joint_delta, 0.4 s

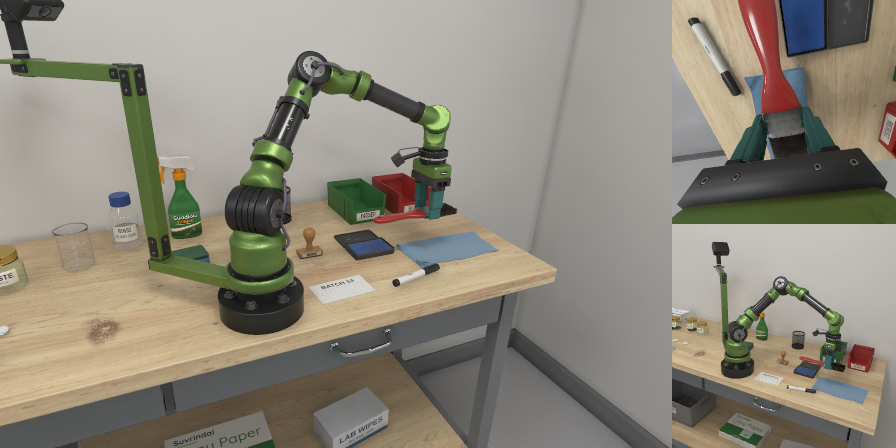R joints -4 42 -54 91 13 79 -36, 386 -248 116, -1 1 -100, 70 71 0, 50. Camera -656 -421 521, 85 34 -40, 37 -93 1

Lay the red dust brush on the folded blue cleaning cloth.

R641659572304554514492490
